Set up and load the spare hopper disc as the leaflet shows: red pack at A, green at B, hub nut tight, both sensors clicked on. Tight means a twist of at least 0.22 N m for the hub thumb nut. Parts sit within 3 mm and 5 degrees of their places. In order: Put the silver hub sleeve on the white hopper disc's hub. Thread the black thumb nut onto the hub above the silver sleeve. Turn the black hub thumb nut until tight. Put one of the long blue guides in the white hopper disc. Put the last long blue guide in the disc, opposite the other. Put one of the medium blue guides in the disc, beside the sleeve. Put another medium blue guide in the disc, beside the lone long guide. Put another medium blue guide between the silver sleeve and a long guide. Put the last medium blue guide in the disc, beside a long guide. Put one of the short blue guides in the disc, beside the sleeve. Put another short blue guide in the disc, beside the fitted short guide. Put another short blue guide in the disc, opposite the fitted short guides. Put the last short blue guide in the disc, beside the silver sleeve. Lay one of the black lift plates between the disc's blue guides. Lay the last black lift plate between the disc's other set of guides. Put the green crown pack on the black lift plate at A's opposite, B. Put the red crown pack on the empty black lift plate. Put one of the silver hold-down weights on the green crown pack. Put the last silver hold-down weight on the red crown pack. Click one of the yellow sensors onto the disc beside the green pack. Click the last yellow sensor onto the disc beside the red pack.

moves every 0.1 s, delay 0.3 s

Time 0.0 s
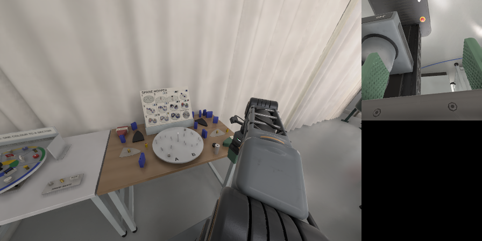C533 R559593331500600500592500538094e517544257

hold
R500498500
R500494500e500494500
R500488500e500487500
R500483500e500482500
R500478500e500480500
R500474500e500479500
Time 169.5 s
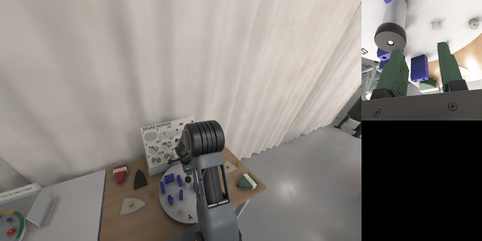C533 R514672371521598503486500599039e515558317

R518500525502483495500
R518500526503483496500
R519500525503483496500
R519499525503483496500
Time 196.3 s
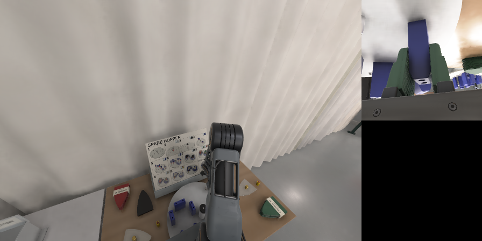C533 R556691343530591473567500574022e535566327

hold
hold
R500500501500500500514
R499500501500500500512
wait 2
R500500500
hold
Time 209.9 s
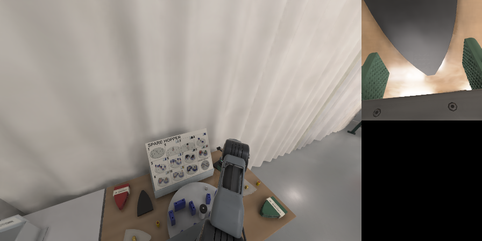C533 R584704400500600500584500554094e557598340

R500509500
R500505501
hold
hold
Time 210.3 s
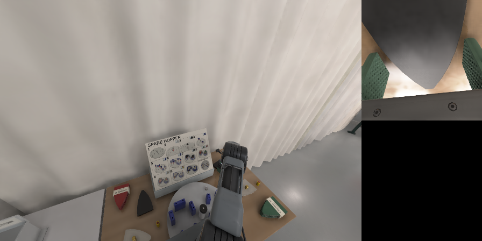C533 R584709400500600500583500556094e557603341

R500499499500500500478
hold
R500500500
hold
hold
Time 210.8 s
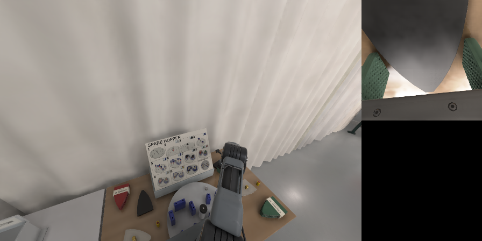C533 R584710400500600500583500556094e557604342

hold
R500498500
R500489500
R501477500
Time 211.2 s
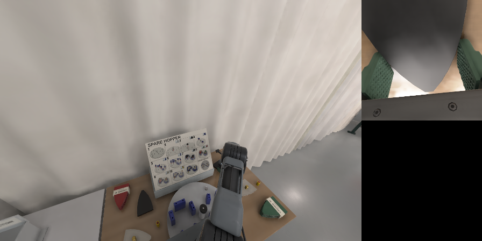C533 R584710400500600500583500556081e557604342

R502463497
R503455491500501500500
R503458477500502500500
R502467462499502500500
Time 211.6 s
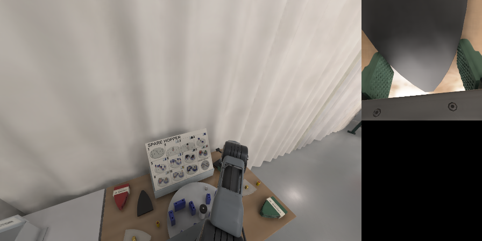C533 R584705400500600500583500556081e557601341

R494475455499502500500
R483482454500503500500
R472486456500503500500
R466487459499503501500
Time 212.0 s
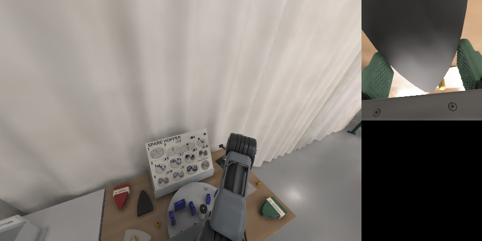C533 R585688390500600500584500554081e556582333

R461488464499503501500
R458489469499503500500
R455490472500502500500
R452491474500502501500
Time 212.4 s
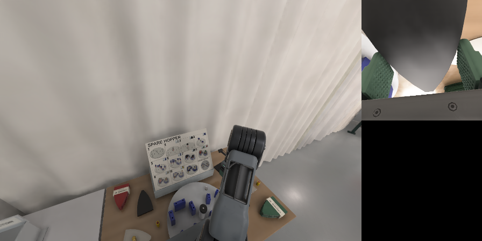C533 R574681371500600500586500551081e550566322

R451492478500503501500
R450492481500503500500
R448491482499503500500
R447490482499503501500
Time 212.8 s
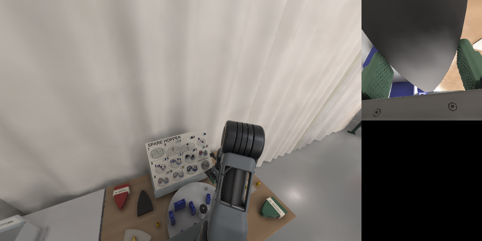C533 R554676358500600500588500547081e539556313

R447490484500502501500
R448490486500502501500
R447491488500503501500
R448492490500503501500
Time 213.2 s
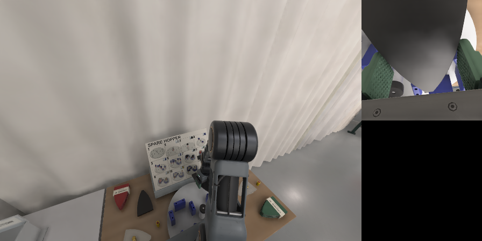C533 R532672350501600500590499543081e528550306

R449493492500502501500
R452496495500502501500
R463505497
R476513497
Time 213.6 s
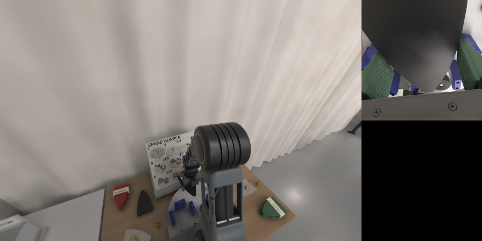C533 R509669344501600500592499540081e519548299

R488515499500501501500
R496512500
R500507500500500500500
hold
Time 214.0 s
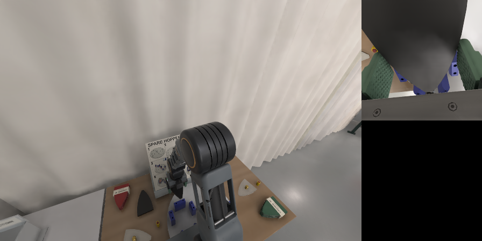C533 R493670342500600500592500538081e512549300

hold
hold
B496500500
B485500500
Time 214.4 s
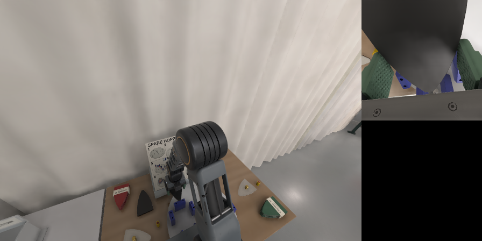C533 R492674342500600500593500537081e510551304

R500499499 B471500500
B458500500
B449500500
B446500499
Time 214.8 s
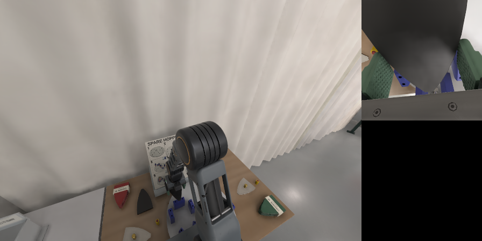C533 R492674342500600499593500537081e510551304

B447500499
B453500499
B464500500
B479500500
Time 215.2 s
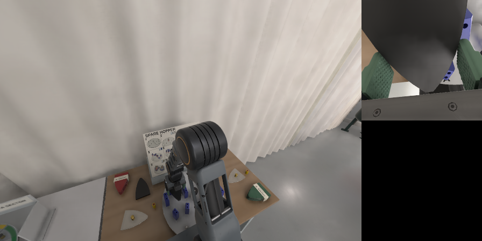C533 R492674342500600500593500537081e509551306

hold
hold
hold
hold
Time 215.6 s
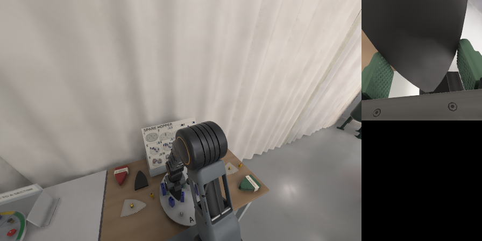C533 R492674343500600500593500538081e510551304

R499503504
R497507509
R496509510
R497510508
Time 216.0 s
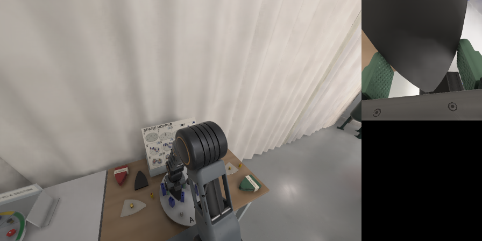C533 R492674343500600500593500537081e510551304

R499510505
R500508502
R500504500
hold
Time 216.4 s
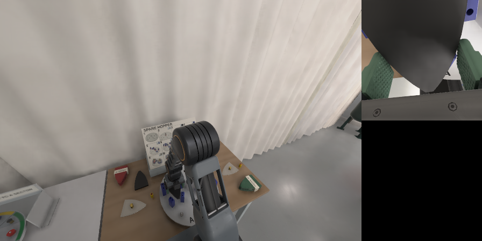C533 R490679346500600500593500538081e508554309

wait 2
R500500500
R500502500
R499503501
R499503500
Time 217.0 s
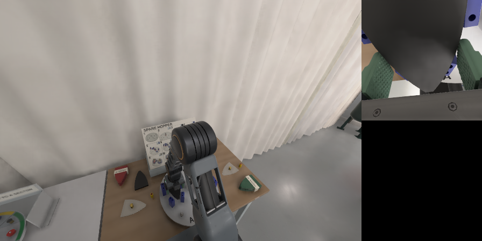C533 R490680347500600500593500537081e507555311

R500504499
R501505500
R500505500
R500504500501500501500
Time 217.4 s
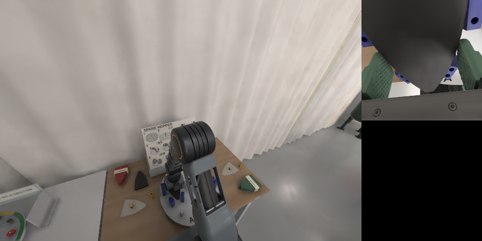C533 R490682347500600500593500537081e507556312

R500503500
R500504500500500500500
R500504500
R500504500
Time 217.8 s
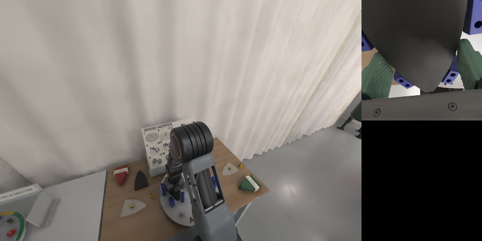C533 R490684347499600500593500538081e506557313

R500504500
R500504500
hold
R500500500
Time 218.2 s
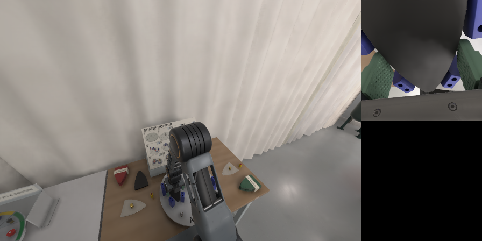C533 R490686347500600500593500538081e505559315

hold
hold
R500509500
R499519500
R499520501
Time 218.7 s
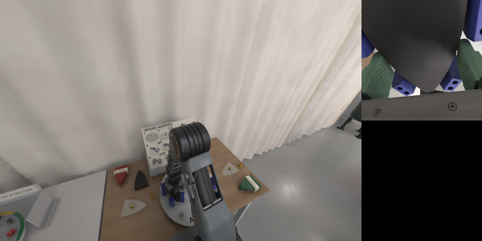C533 R490687347500600500593500538081e505559316

R500517501
R501513500
R500510500
R500505500
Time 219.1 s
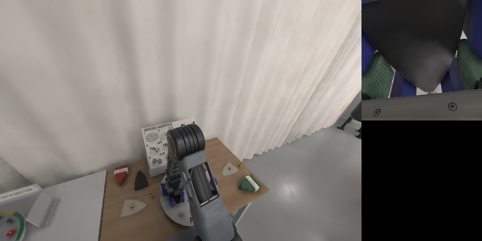C533 R490695347500600500593500538081e502564320

hold
hold
R500500500500500500514
hold
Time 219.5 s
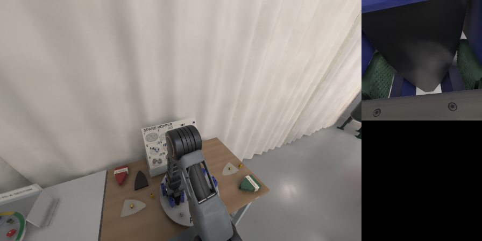C533 R490698347500600500593500538081e501567324

hold
hold
hold
hold
R500498499
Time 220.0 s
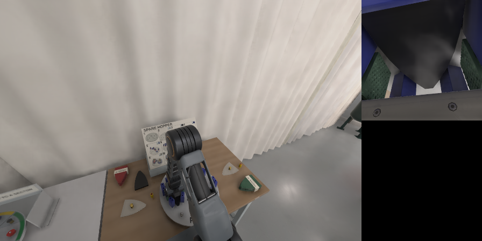C533 R490698347500600500593500538094e501567324

R501490499
R501479500
R500465501
R497457502
R481464508
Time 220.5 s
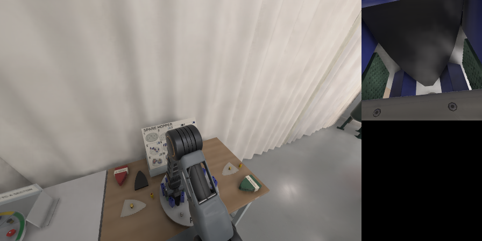C533 R490697347500600500593500538094e502566322

R464478514
R453491515
R449499512
R447502509
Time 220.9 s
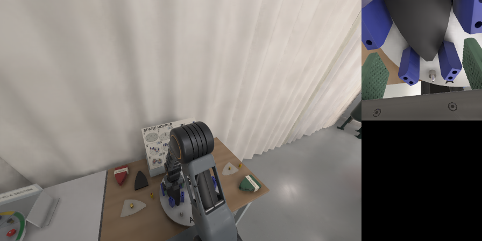C533 R486680349499600501593500538094e505556312

R446503508
R448503510
R450504514
R453506520
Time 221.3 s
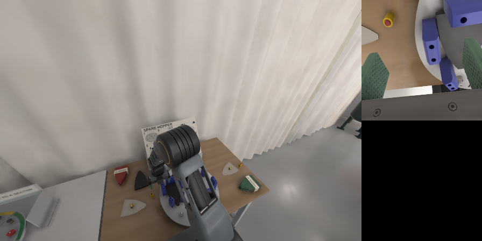C533 R465678354500600500593500538094e495561312

R456508526
R461510533
R466513537
R475520535
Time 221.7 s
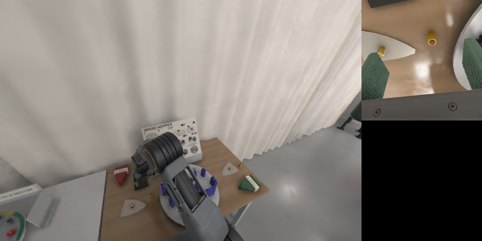C533 R443680360500600500593500538094e484571316

R484527529
R492529518
R498529509
R501524504
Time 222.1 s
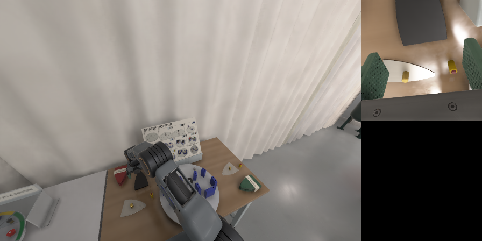C533 R428686375500600500593500538094e476589324

R501517502
R500508501
R500502500
hold
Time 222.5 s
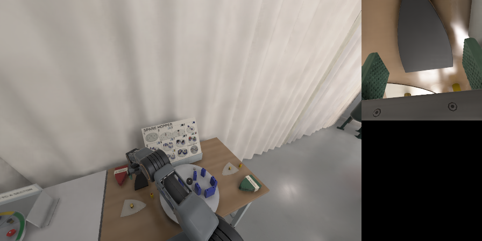C533 R426698380500600500593500538094e474602328

hold
R500507500
R500514500
R500517500
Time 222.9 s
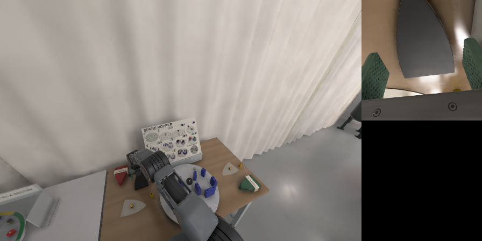C533 R425700380500600500593500538094e474604328

R500517500
R500515500
R500510500
R500505500
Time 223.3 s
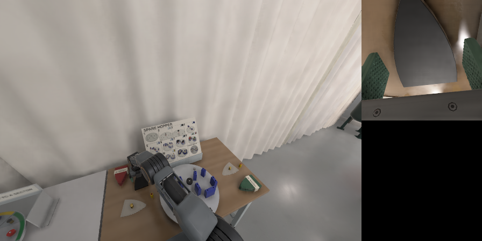C533 R425706380500600500593500538094e473607329

hold
hold
R500500500500500500478
hold
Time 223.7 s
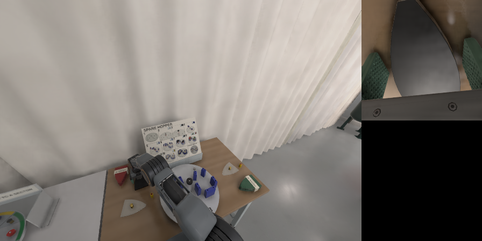C533 R425710380500600500593500538094e473611329

hold
hold
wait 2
R500498500
R500490500
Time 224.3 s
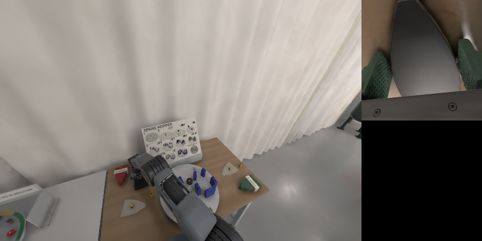C533 R425710380500600500593500538082e473611329

R500478500
R501463500
R503454498
R511452492
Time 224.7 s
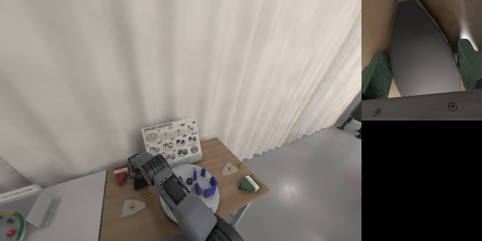C533 R425707380500600500593500538082e473610329

R520456486
R529463482
R536471479
R543478481
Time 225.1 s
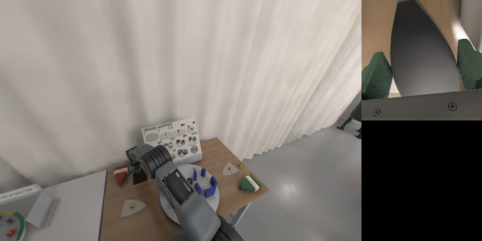C533 R429688378499600501593500538082e476594326

R549483484
R552488487
R553491490
R553494494
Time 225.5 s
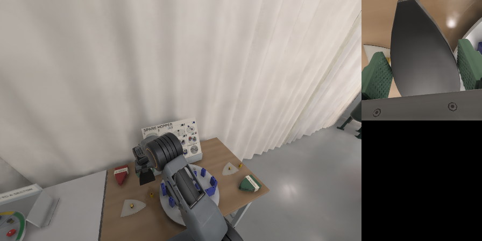C533 R446676369499600501593500538082e486573320

R554497498
R554500500
R554502501
R553502503
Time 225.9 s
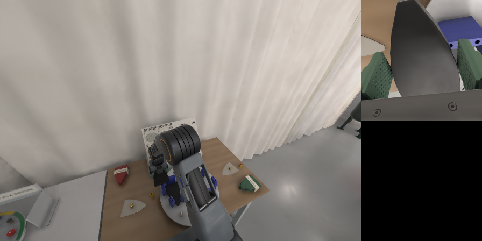C533 R469673366499600500593501538082e498562315

R553501505
R553500506
R554500506
R554500505
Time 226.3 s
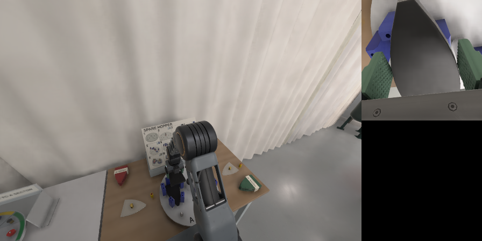C533 R492673366499600500593501538082e509558315

R552500505
R548502503
R544505500
R535510499
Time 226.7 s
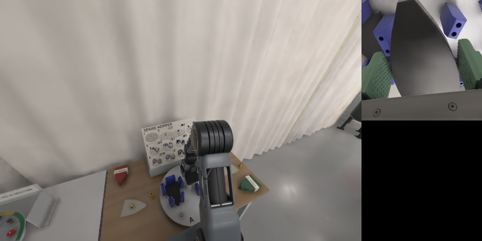C533 R516673368499600500593501538082e520556316

R526514498
R514515499
R505513500
R501507500
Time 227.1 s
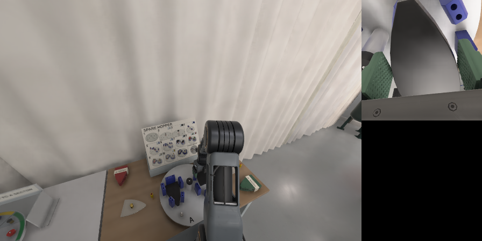C533 R533676368499600500593501538082e529557318

hold
hold
hold
R500500499
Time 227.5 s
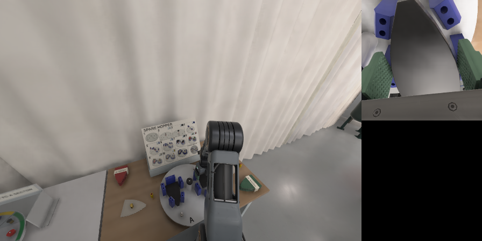C533 R536681368500600500593500538082e531560321

R500502498
R500503498
R500504498
R501504499
R501504499
